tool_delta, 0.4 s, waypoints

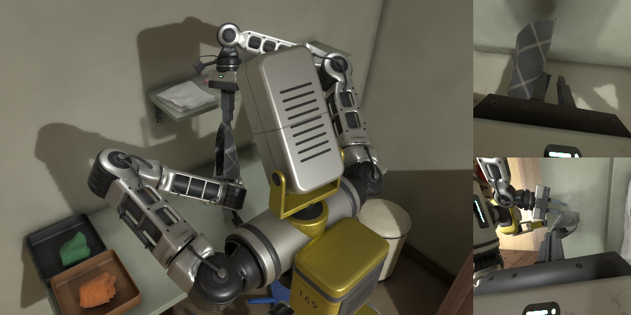R -24 538 900, -1 93 -36, -67 26 70, 2. L -61 759 849, -24 59 77, -95 0 -30, 21. Base. Camera 917, 0 60 80, 100 0 0

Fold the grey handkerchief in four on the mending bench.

R500500500500500500503 L493500515501500501500 B500500500
